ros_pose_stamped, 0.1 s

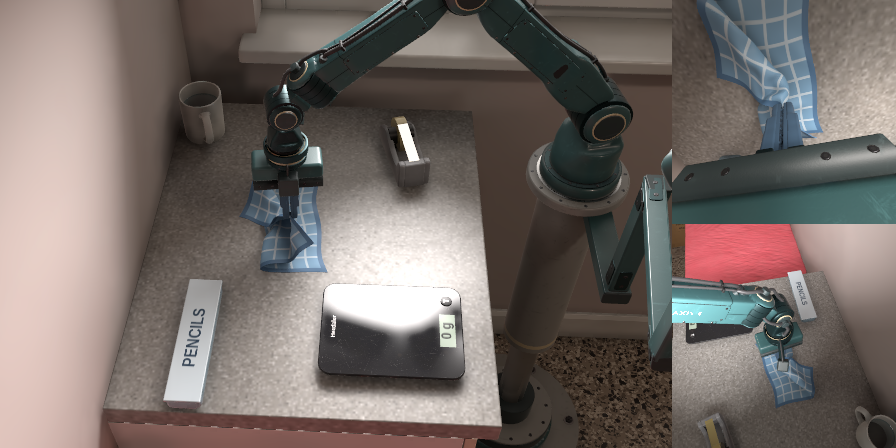R 499 118 922, 0 0 -100, -99 -14 0, 2. Camera 371 1035 1909, 4 -67 -74, -100 -5 0
pose: {position: {x: 0.4987, y: 0.1185, z: 0.9220}, orientation: {x: -0.755, y: 0.655, z: 0.001, w: 0.001}}
gripper: {position: 0.0017}

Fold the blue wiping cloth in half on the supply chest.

pose: {position: {x: 0.4937, y: 0.1172, z: 0.9340}, orientation: {x: -0.714, y: 0.700, z: 0.001, w: 0.001}}
gripper: {position: 0.0000}
